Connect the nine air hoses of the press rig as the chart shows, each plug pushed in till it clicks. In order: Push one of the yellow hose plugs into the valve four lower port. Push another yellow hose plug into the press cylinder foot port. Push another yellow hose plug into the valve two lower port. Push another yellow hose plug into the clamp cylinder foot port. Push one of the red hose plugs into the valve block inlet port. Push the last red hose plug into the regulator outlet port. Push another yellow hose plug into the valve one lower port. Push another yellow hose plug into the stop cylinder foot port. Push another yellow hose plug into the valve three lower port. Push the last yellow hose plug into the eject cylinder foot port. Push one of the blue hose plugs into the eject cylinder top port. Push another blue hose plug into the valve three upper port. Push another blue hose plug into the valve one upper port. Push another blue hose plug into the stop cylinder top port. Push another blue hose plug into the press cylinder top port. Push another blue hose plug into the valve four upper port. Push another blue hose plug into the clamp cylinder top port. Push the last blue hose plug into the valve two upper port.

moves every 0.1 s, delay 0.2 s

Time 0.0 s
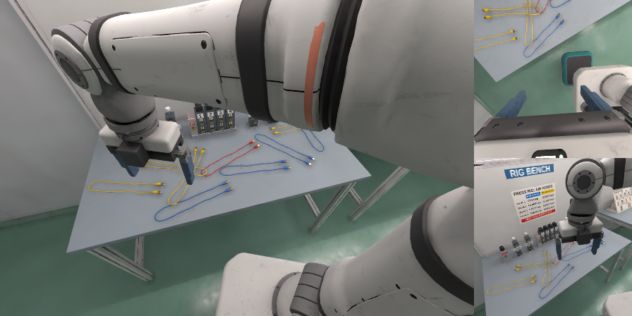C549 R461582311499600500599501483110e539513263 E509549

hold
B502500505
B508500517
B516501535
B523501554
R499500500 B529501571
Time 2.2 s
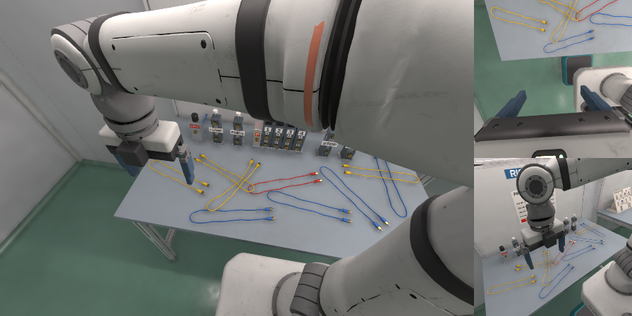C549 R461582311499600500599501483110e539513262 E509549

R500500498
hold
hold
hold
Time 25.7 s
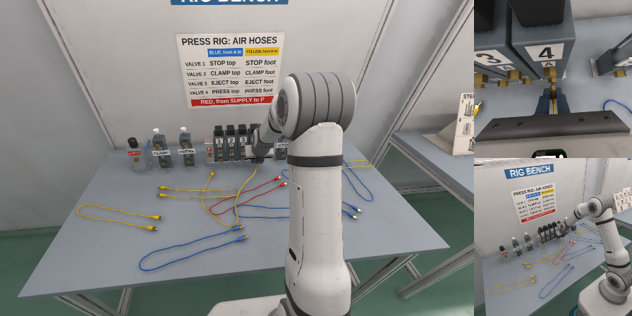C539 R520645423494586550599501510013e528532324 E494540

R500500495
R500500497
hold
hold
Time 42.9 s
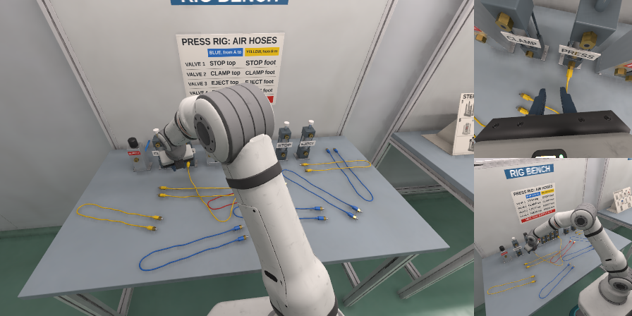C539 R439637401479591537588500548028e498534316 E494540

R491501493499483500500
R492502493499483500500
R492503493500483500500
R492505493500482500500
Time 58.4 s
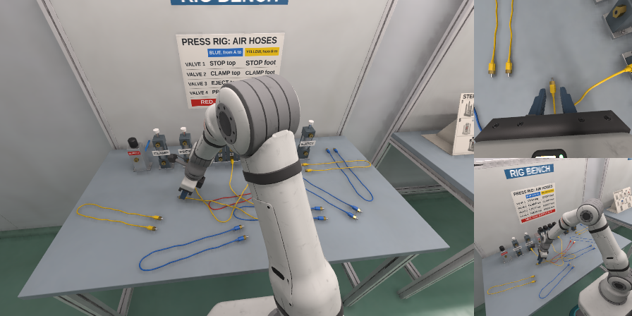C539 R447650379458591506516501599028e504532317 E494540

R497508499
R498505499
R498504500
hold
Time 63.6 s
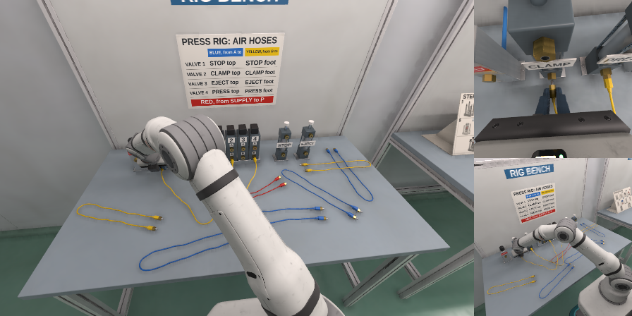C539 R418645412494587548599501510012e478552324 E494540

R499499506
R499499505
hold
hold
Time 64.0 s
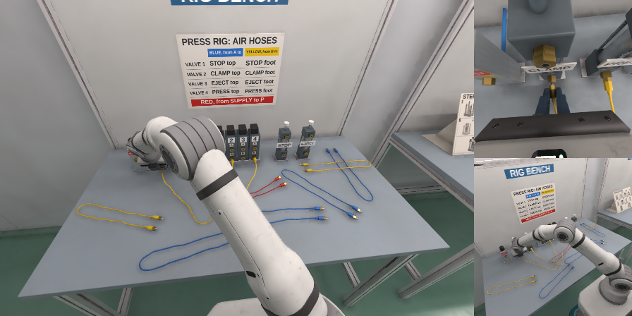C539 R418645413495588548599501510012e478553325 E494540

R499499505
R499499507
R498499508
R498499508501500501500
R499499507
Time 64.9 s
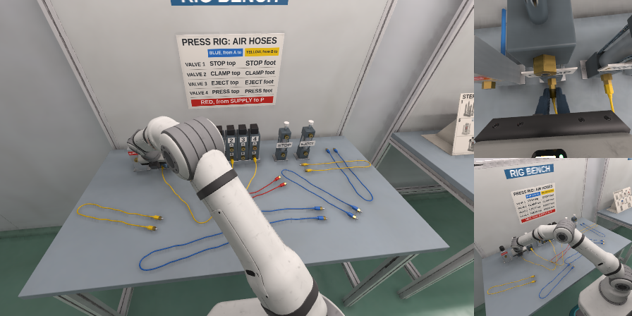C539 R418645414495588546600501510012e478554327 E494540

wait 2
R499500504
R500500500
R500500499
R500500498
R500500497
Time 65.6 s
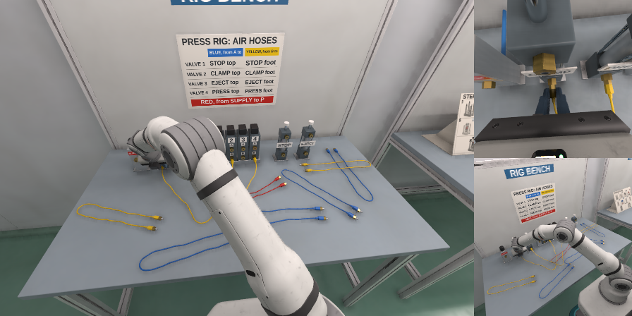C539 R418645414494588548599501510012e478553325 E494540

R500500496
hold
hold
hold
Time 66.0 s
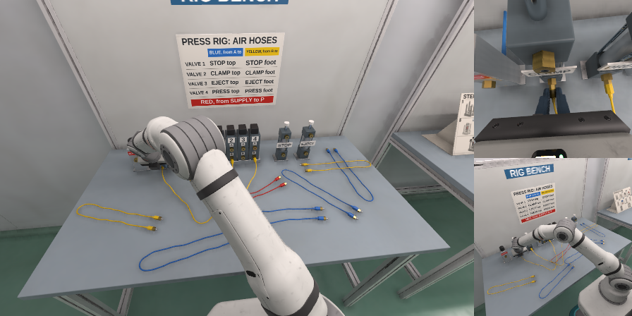C539 R418645414494587549599501510012e478552325 E494540

hold
hold
R500500497
R499500499499500500516
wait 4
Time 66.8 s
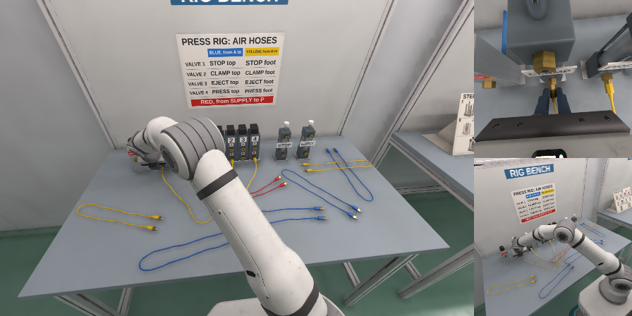C539 R418645414494587548599501510023e478553325 E494540

hold
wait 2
R501491495
R503482489
R513475481499502500500
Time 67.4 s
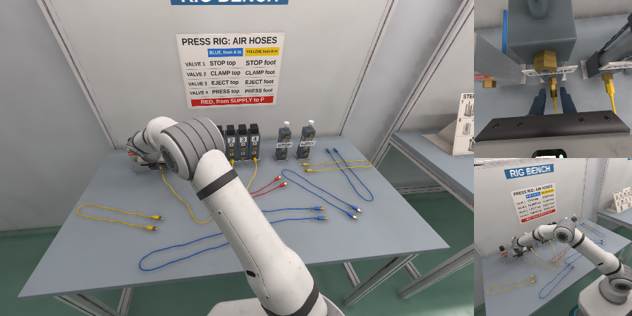C539 R418645413494588548599501510028e479552324 E494540

R526476477498503499500
R537480479496505499500
R544486484495507500500
R549492490496509500500
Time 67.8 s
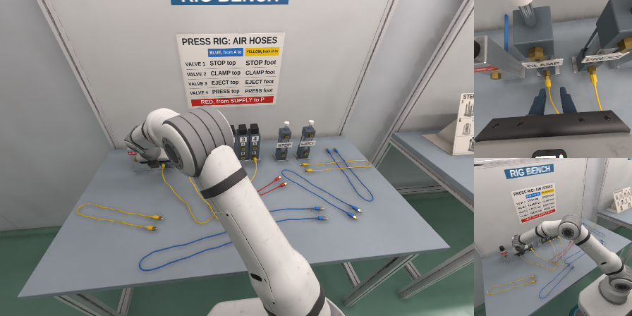C539 R425635405496588547600501507028e486541317 E494540

R552495493497510500500
R553498494499510499500
R553501494499511499500
R552501495500512500500
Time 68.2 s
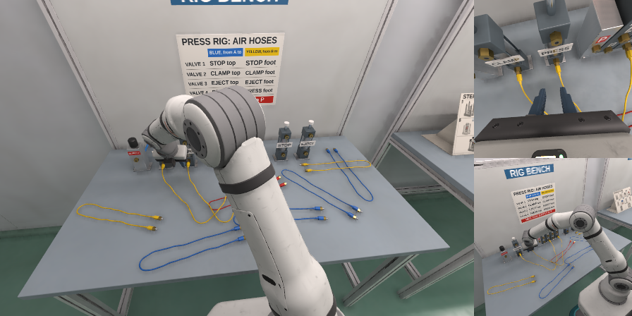C539 R447632401501591542600502494028e498533313 E494540

R552502496500512500500
R552502497500513499500
R552502497500513499500
R553502497500513500500
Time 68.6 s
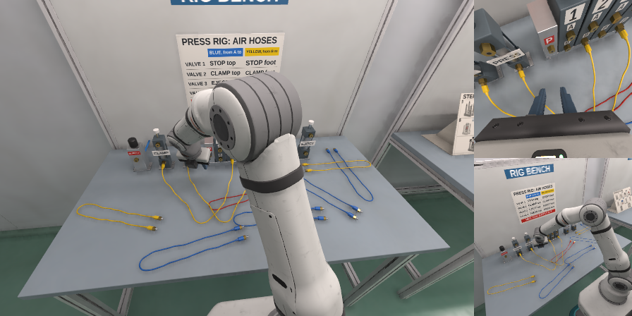C539 R469633399508591541597502477028e507528309 E494540

R554502498499514500500
R554502499499514499500
R553502500500513499500
R551504502500513499500
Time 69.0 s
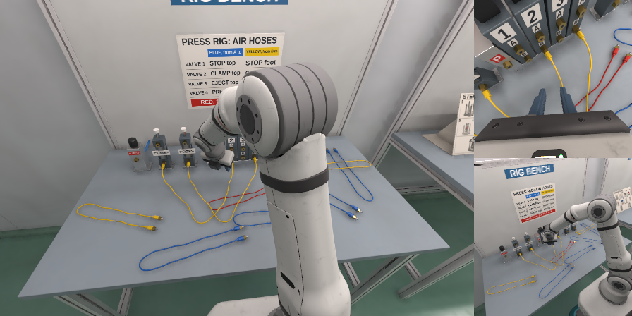C539 R492634398516591538590502457028e515525308 E494540

R549507504500513500500
R548512507500512500500
R549516507500511499500
R547520506500511499500
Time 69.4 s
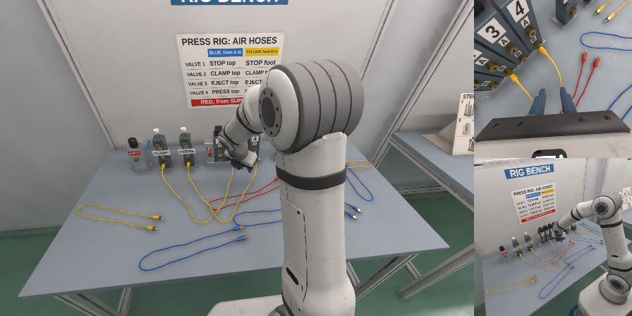C539 R514636399523591535581502441028e521525310 E494540

R544521504500511500500
R537518503500509500500
R530514503500507499500
R521509504500505499500
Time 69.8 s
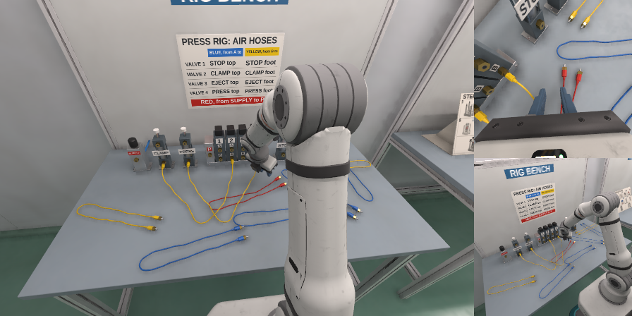C539 R534645401529591530570501428028e526528317 E494540

R514506503500503500500
R507503502
hold
hold
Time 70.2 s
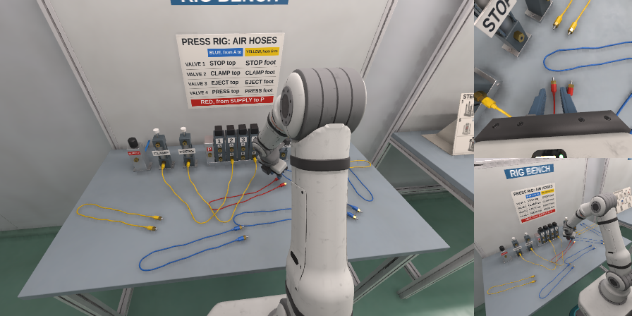C539 R542649402531591528565501424028e529530321 E494540

hold
hold
R500502500500501500500
R500505501
R501509502500501500500
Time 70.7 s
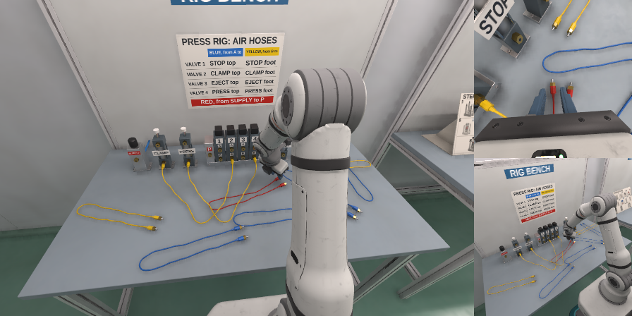C539 R543649402531591528565501424028e528530321 E494540

R502512503500502500500
R502511502
R501509502
R501506500
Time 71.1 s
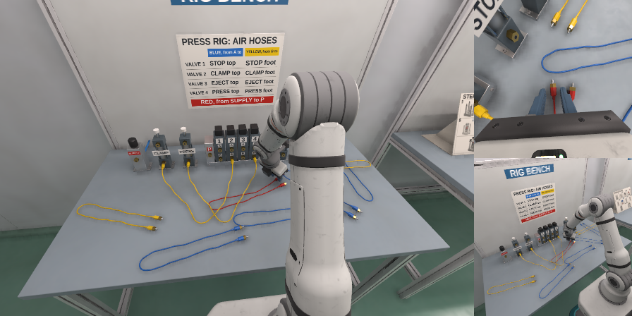C539 R543654403532591527563501423028e528532324 E494540

R501504501501501500500
hold
R500500500500500500500
hold
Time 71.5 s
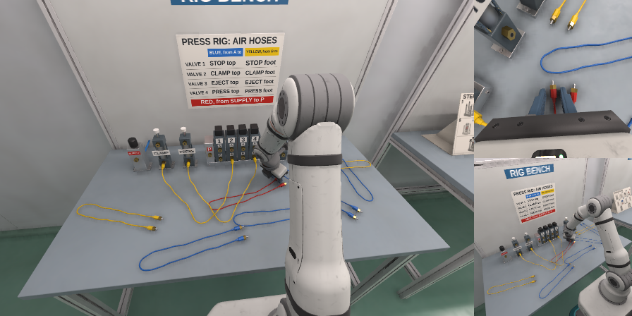C539 R544656404532591527563501422028e528533326 E494540

R500500500500500500472
hold
hold
hold
hold
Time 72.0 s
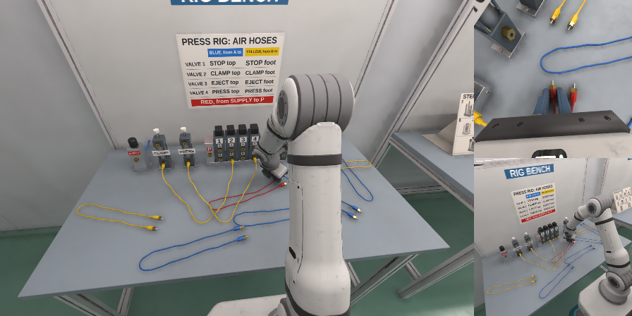C539 R544656404532591527563501422013e528533326 E494540

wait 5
R499491500500499500500
R497481499500497500500
R492470497500493500500
R485464496500489500500
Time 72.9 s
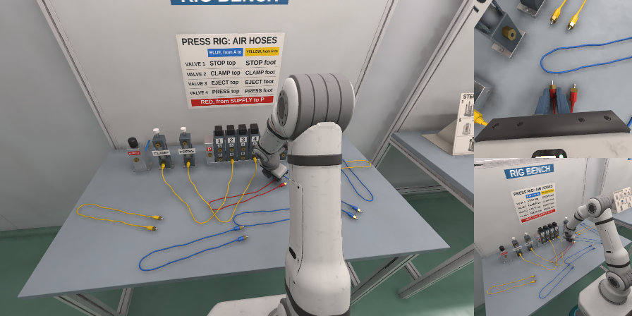C539 R543653404532591528564501423013e528532323 E494540

R475465497500486500500
R467471498500484500500
R461477498500483500500
R458480496500483500500
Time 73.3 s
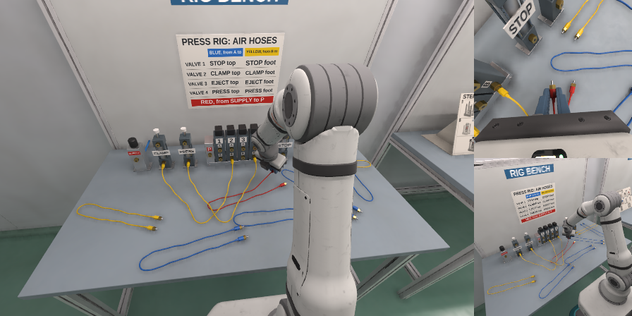C539 R535639403526591533576501435013e527525312 E494540

R456483494499483500500
R454487495499482500500
R454493497500482501500
R455498499500482501500
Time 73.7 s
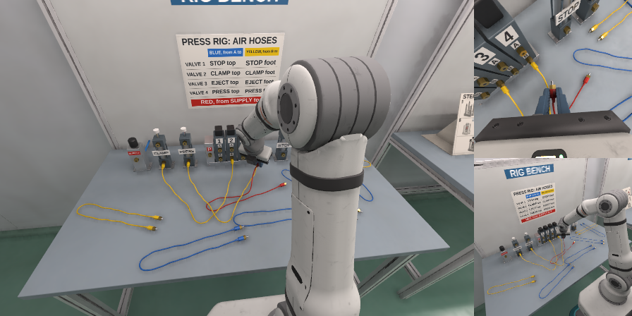C539 R517630401518591538590500457013e523523305 E494540

R456502502500482500500
R456505505500482500500
R457509509500482501500
R459511513500483501500
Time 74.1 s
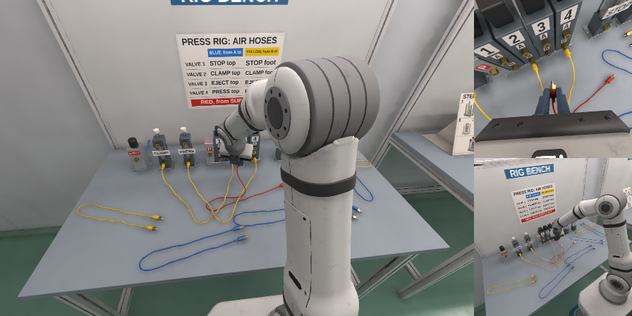C539 R497630401507591542599500483013e518524306 E494540

R460513516500486501500
R462513517500489500500
R470511518500493500500
R479509518
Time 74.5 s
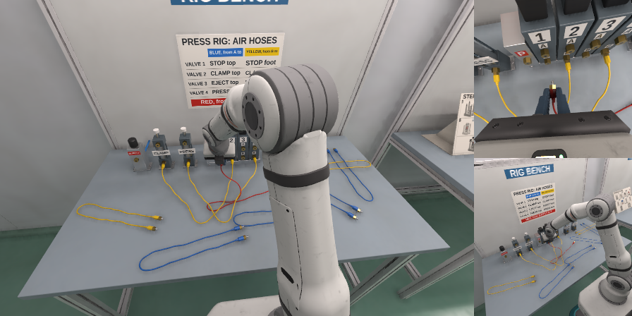C539 R479635407497591542600501506013e511529315 E494540

R488506514
R493504509
R497501504
hold
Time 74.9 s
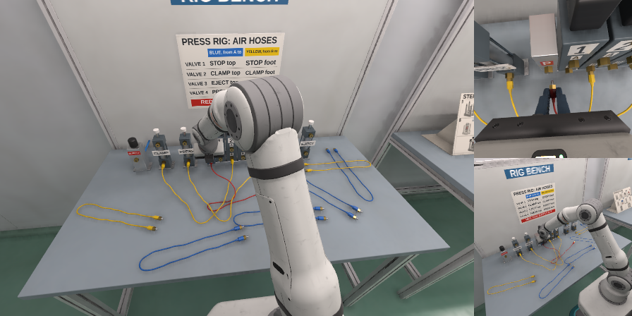C539 R471639414495591541599501510013e507534320 E494540

hold
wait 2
R500499502
R499498505
R499499505
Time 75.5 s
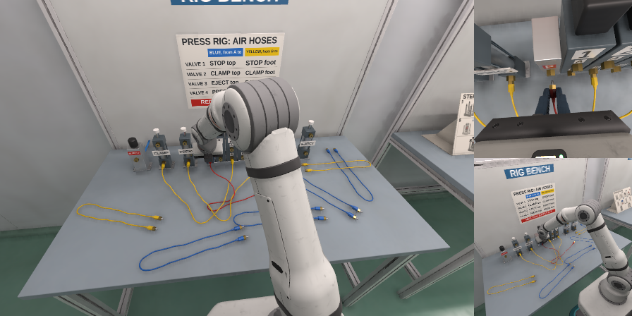C539 R471639415495591541599501510013e507534321 E494540

R500499503
R500499503
R500499504
R499499505
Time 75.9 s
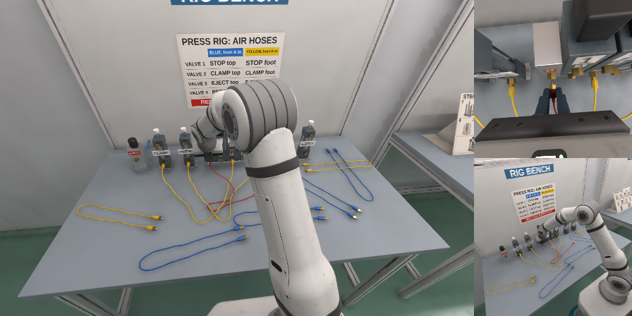C539 R470638417495591541600501510013e507535322 E494540

R500498506
hold
hold
hold
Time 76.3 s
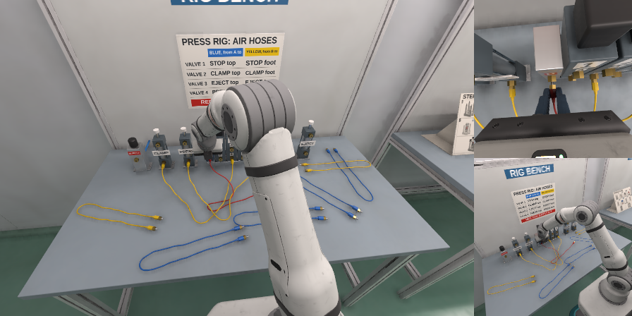C539 R470638418495591540599501510013e506536323 E494540

R500499505
R500499507
R500499508
R500499509
R500498507
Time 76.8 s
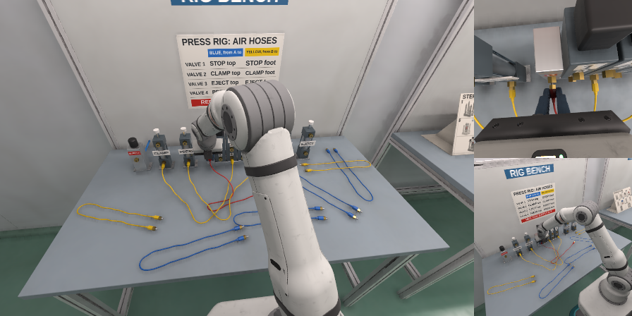C539 R470638419495591540599501510013e506536324 E494540

R500498507
hold
hold
hold
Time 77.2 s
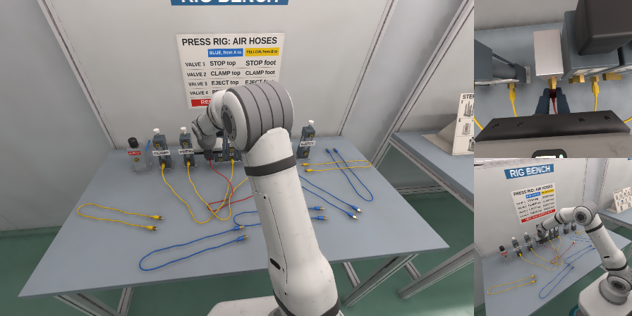C539 R470638420495592540599501510013e506536325 E494540

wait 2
R501500504
R501500502
R501501500
R501501498
R501500497
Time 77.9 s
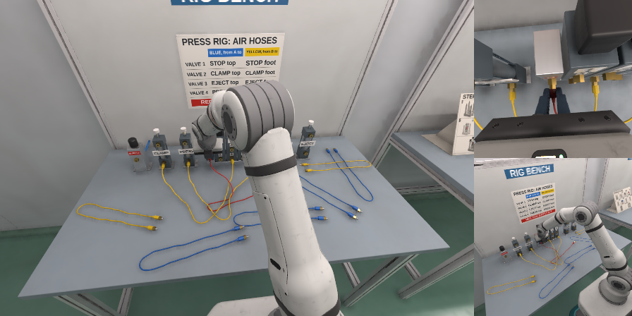C539 R470638419495591541599501510013e506536324 E494540

hold
R502500496
hold
hold
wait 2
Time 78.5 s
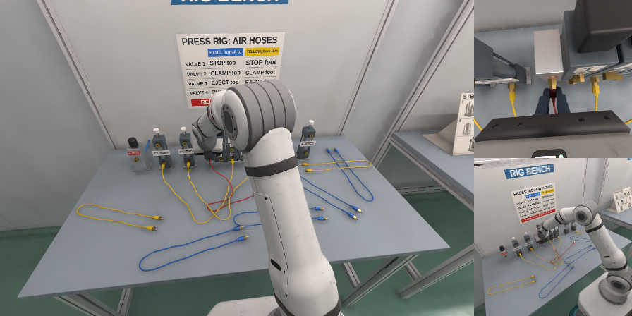C539 R470639419494590542599501510013e506536323 E494540

R501500498
R501499499499500500516
hold
hold
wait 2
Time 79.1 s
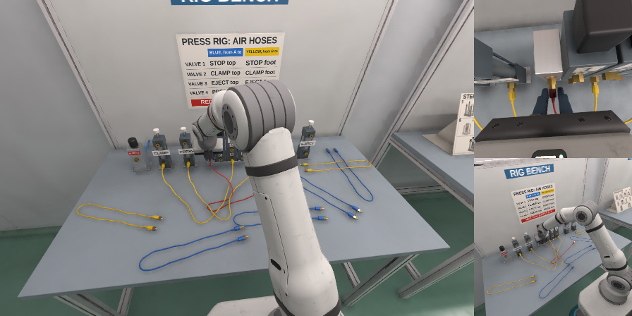C539 R470638419494591542599502510028e506536323 E494540

hold
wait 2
R500492496
R501485490500501500500
R509482481500504500500
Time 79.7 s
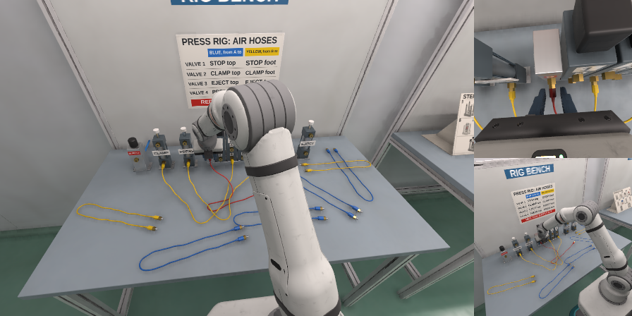C539 R470637418494591541599501510029e507535322 E494540

R519486475500508499500
R529490477500512500500
R535495482500515500500
R538497487500517500500
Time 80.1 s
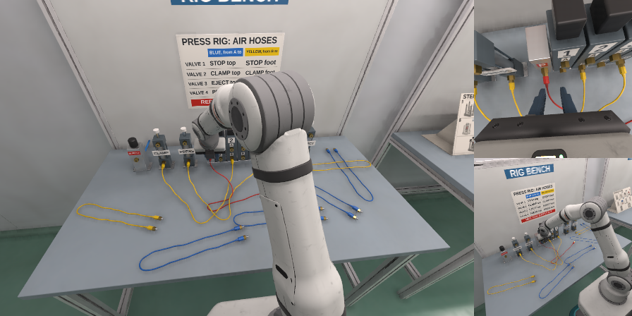C539 R477631409499591542600501499029e511529314 E494540

R538498488500517500500
R537499490500517499500
R536500492499517499500
R537500494499517500500
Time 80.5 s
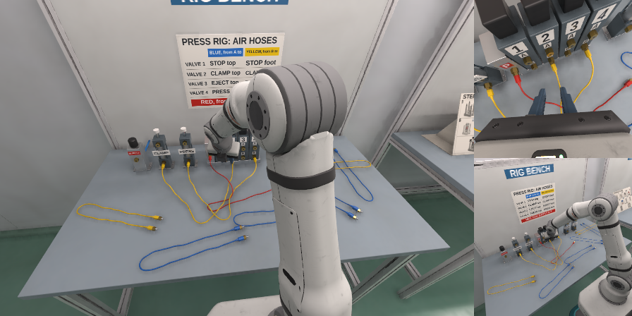C539 R494630404510591541597502474029e516525309 E494540

R538500494500517500500
R538501493500517499500
R537502492500516499500
R537507491500516500500
